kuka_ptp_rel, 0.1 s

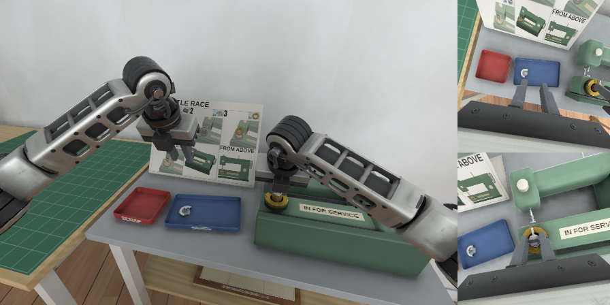R joints 70 11 -64 81 -137 95 60, 567 -28 147, 43 -2 -90, -5 -100 0, 23. L joints 71 38 -49 99 -121 103 43, 539 208 235, 41 -1 -91, -3 -100 0, 26. Torso joints 379. Camera 129 17 497, 85 16 -50, 18 -98 0

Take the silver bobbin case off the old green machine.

R: PTP_REL {A1 0.05, A2 2.18, A3 0.71, A4 1.79, A5 0.86, A6 0.47, A7 -0.69}
R: GRIP(0.0)
L: PTP_REL {A1 0.04, A2 -0.06, A3 -0.03, A4 0.01, A5 -0.02, A6 0.06, A7 0.05}
